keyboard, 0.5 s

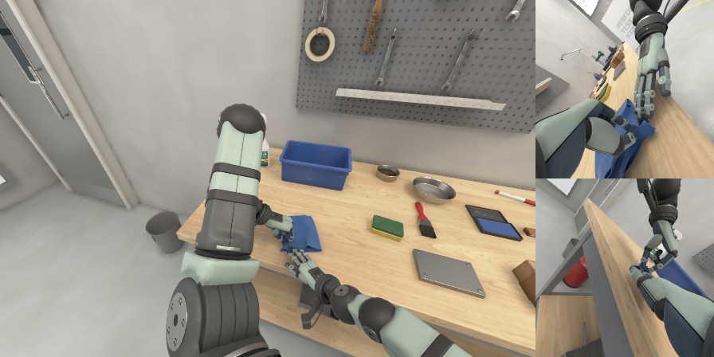R 100 610 301, -13 97 20, -33 -23 91, 25, tips 46 87 63, 23 121 81, 3 129 85, -15 122 82. L 59 557 407, 21 98 0, -98 21 5, 0, tips 13 -33 103, 14 -46 104, 5 -38 53, -8 -36 47. Camera 583, 0 60 80, 100 0 0

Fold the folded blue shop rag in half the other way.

R> d1 x2 L> a1 f11 i1 j8
